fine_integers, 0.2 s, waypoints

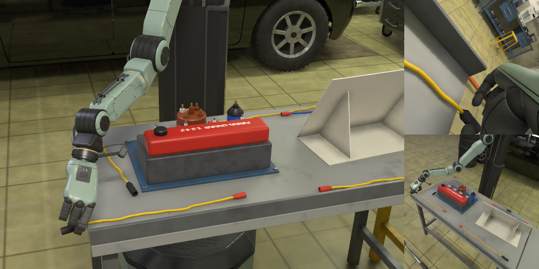R 795 -163 5, 10 -32 -94, 95 30 0, 21, tips 22 27 129, 24 82 131, 8 52 85, -13 48 76. Base. Camera 1865 279 843, -88 -11 -46, -13 99 2
79508,-16308,482,16890,23009,-2848,2094,2228,2703,12897,2356,8234,13067,807,5181,8500,-1339,4813,7620,0,0,0

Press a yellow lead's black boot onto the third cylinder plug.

79538,-16149,683,15975,21955,-3928,1785,2228,3103,12897,2344,8245,13082,807,5193,8816,-1340,4806,7826,35,1,-2
